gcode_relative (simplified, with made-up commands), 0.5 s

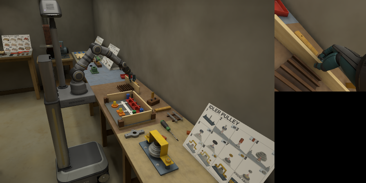R 593 92 70, 0 0 -100, 100 4 0, 7, tips 13 29 105, 18 49 106, 3 49 106. Base. Camera -86 -1513 765, 38 82 -42, 91 -41 2

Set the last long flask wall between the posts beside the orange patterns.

G91 G1 X-0.3 Y-0.2 Z36.7 A0.0 B0.0 C0.0 S0.0
